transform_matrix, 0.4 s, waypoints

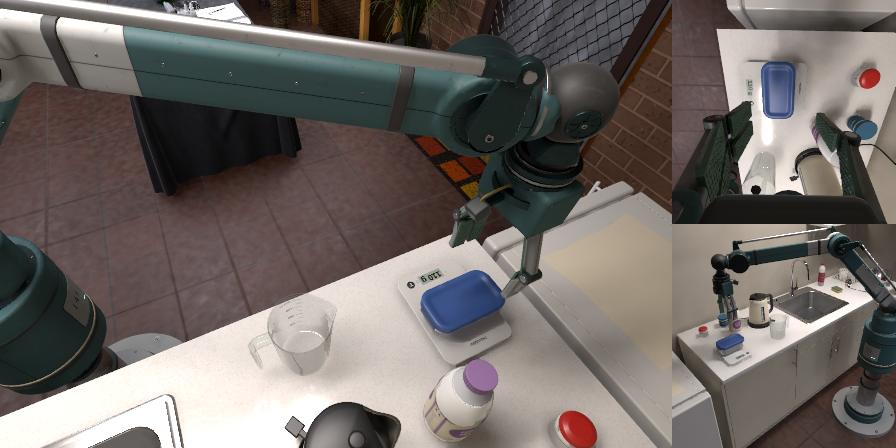R 955 -542 258, -1 0 -100, 0 -100 0, 107. Camera 566 -773 808, 27 58 -77, 91 -42 0
matrix: 1.000 -0.004 -0.009 0.955 -0.004 -1.000 0.002 -0.542 -0.009 -0.002 -1.000 0.258; gripper: 0.107

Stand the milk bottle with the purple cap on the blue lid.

matrix: 1.000 -0.004 -0.006 0.905 -0.004 -1.000 0.000 -0.595 -0.006 0.000 -1.000 0.324; gripper: 0.098
